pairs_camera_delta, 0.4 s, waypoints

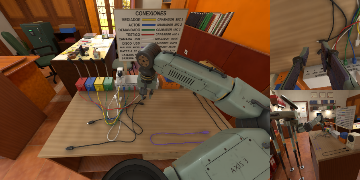R 63 28 537, 6 60 80, -96 -17 20, 30. Base. Head 0 41. Camera 505, 0 -75 -66

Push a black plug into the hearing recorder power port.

position x=-1 y=-1 z=+23 rotation rx=+0.0 ry=+4.2 rz=+3.7 grip=-7
